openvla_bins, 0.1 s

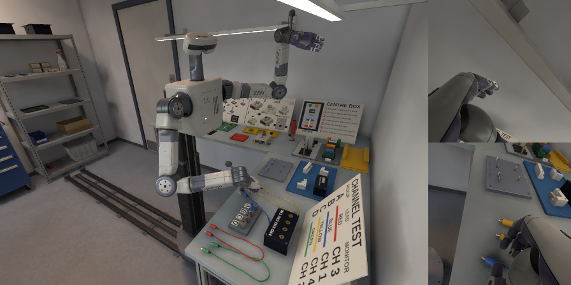R 165 254 1056, -12 75 65, 83 -28 48, 12, tips 17 28 106, 17 66 108, 7 43 74, -10 40 66, -22 39 59. L 419 -461 906, -26 55 -79, -96 -21 17, 96, tips 15 12 123, 21 -106 124, 4 -106 125, -13 -107 122, -28 -104 102. Base. Camera 722, -6 -90 -43

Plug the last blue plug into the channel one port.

128 130 128 128 128 128 32 128 128 128 128 128 128 128 128 128 128 128 128 128 128 128 128 128 128 128 128 128 255 128 128 128 128 128 128 128 128 128 128 128 128 128 128 128 128 128 128
